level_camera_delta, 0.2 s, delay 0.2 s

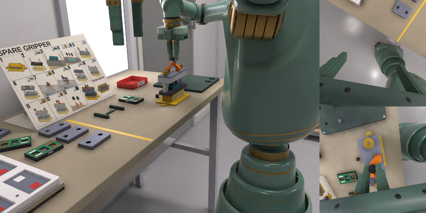R 45 238 1176, 2 100 3, 86 0 -51, 14. L -68 77 639, 0 100 0, 25 0 97, 110. Base. Camera 400, -1 35 94, 100 4 0

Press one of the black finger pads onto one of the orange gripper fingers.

R500506500500500500494 L500500500 B500500500
